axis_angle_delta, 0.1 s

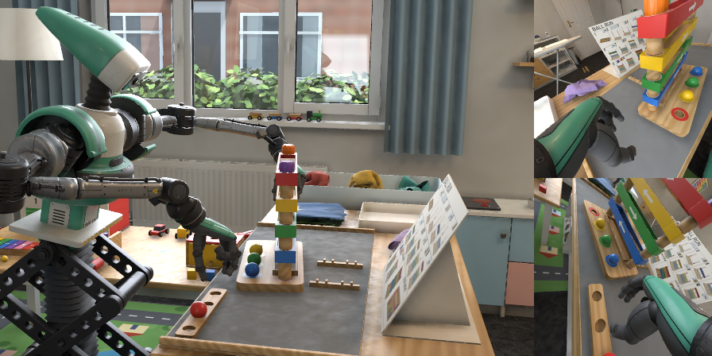R 425 -240 85, 8 -6 -99, 68 74 1, 46, tips 15 16 124, 24 77 125, 6 77 125, -10 40 66, -21 39 59. L 509 319 132, -19 -35 -92, -89 46 0, 32, tips 14 -14 124, 15 -80 125, 6 -44 74, -10 -40 66, -21 -39 59. Base. Camera 731 -1541 549, -14 97 -19, 99 15 1

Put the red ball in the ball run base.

right position: -0.8 -3.9 -0.4; rotation: 0.53 0.73 -0.44 3.1; gripper: 4.6; thumb: 0.0 -0.1 0.0; middle: 0.0 0.0 0.0; ring: 0.0 0.0 -0.1; little: 0.0 0.0 0.0
left position: 0.0 0.0 0.0; gripper: 3.3; thumb: 0.0 0.0 0.0; index: 0.0 0.0 0.0; middle: 0.0 0.0 0.0; ring: 0.0 0.0 0.0; little: 0.0 0.0 0.0
base: 0.0 0.0 0.0
